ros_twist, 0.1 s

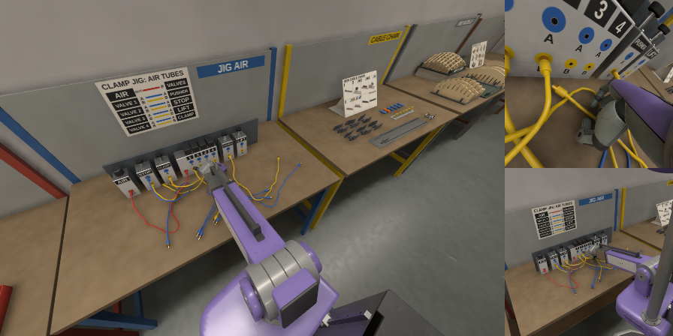R 691 -199 0, 7 1 -100, 52 -85 3, 9, tips 17 28 104, 18 68 105, 6 36 87, -9 31 79, -18 32 70. Base. Camera 16 118 838, 51 -45 -73, -66 -75 0

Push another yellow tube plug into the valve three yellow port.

twist: {linear: {x: 0.009, y: 0.005, z: -0.010}, angular: {x: 0.00, y: 0.00, z: 0.00}}
gripper: {position: 0.009}
thumb: {thumb_x: 0.000, thumb_y: 0.000, thumb_z: 0.000}
index: {index_x: 0.000, index_y: 0.000, index_z: 0.000}
middle: {middle_x: 0.000, middle_y: 0.000, middle_z: 0.000}
ring: {ring_x: 0.003, ring_y: 0.000, ring_z: -0.011}
little: {little_x: 0.000, little_y: 0.000, little_z: 0.000}
cmd_vel: {linear: {x: 0.000, y: 0.000}, angular: {z: 0.00}}
